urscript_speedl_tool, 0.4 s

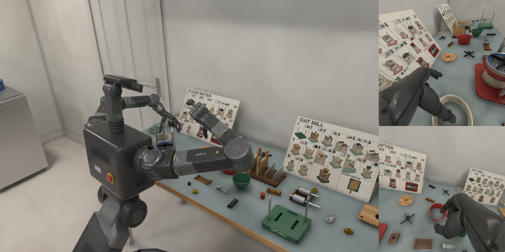R 60 729 1315, -17 94 29, 86 0 50, 18, tips 15 24 124, 15 70 126, 6 43 74, -10 40 66, -21 39 59. L -179 906 1712, -4 88 -47, -100 0 8, 96, tips 15 12 123, 24 -104 125, 6 -106 125, -10 -40 66, -22 -39 60. Base. Camera 991, -3 46 89, 100 6 0

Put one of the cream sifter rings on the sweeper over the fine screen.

speedl(in_tool([0.000, 0.000, 0.000, 0.00, 0.00, 0.00]), a=5) # right
rq_move(207) # right
set_thumb([0.000, 0.000, 0.000]) # right
set_index([0.000, 0.000, 0.000]) # right
set_middle([0.000, 0.000, 0.000]) # right
set_ring([0.000, 0.000, 0.000]) # right
set_little([0.000, 0.000, 0.000]) # right
speedl(in_tool([-0.009, -0.001, 0.019, 0.00, 0.00, 0.00]), a=5) # left
rq_move(46) # left
set_thumb([0.000, -0.042, 0.003]) # left
set_index([-0.001, 0.033, 0.003]) # left
set_middle([0.000, 0.029, 0.001]) # left
set_ring([0.000, 0.000, 0.000]) # left
set_little([0.000, 0.000, 0.000]) # left
set_base([0.000, 0.000, 0.000])
